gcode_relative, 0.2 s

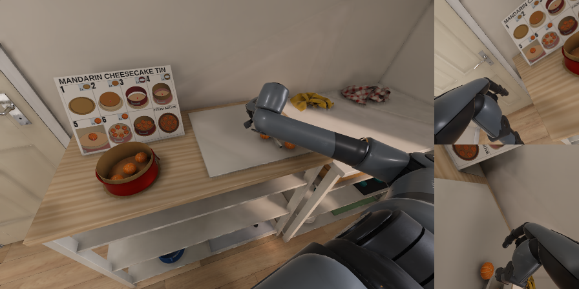R 543 -448 121, 6 -45 -89, 99 -7 10, 27, tips 17 17 123, 26 76 125, 6 44 75, -13 40 67. L 562 381 153, 0 0 -100, -100 0 0, 66, tips 17 11 123, 28 -100 125, 6 -44 75, -13 -40 67. Base. Head -28 43. Camera 123 -39 516, 65 -34 -68, -47 -88 0

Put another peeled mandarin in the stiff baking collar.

T1 G91 G1 X4.1 Y-36.2 Z-13.9 A-3.0 B0.1 C-2.4 S26.6
T2 G91 G1 X0.0 Y0.0 Z0.0 A0.0 B0.0 C0.0 S66.7
